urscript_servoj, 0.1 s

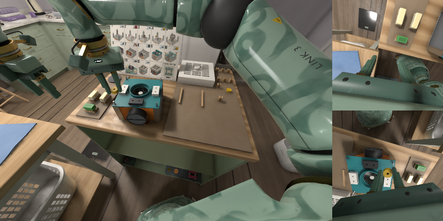R joints 123 -3 -97 67 -104 111 -146, 519 60 1026, 0 0 -100, 2 100 0, 25. L joints 126 42 -108 81 144 -111 45, 578 282 1015, 0 0 -100, -47 -88 0, 60. Torso joints 236. Base. Head -17 50. Camera 185 -22 1265, 61 -19 -77, -29 -96 0
servoj([2.1484, -0.0466, -1.6973, 1.1741, -1.8097, 1.9311, -2.5511]) # right
rq_move(197) # right
servoj([2.2051, 0.7377, -1.8806, 1.4176, 2.5087, -1.9438, 0.7816]) # left
rq_move(115) # left
set_torso([0.236])
set_base([0.000, 0.000, 0.0000])
set_head([-0.2957, 0.8739])

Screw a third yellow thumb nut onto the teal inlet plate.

servoj([2.1429, -0.1092, -1.7067, 1.1005, -1.8097, 1.9284, -2.5792]) # right
rq_move(211) # right
